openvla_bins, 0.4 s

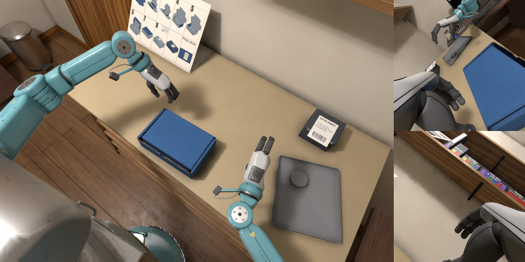R 201 56 726, 39 -40 83, 25 -83 -51, 52, tips 15 13 124, 21 80 125, 4 80 125. L -118 -122 836, 4 43 90, -91 -36 21, 37, tips 15 -21 124, 21 -73 125, 4 -73 125. Base. Camera 833, 1 -49 -87

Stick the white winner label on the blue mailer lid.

210 133 137 128 134 138 66 128 135 128 128 122 128 128 122 128 128 128 128 128 128 128 98 128 128 128 128 128 128 128 128 128 128 128 128
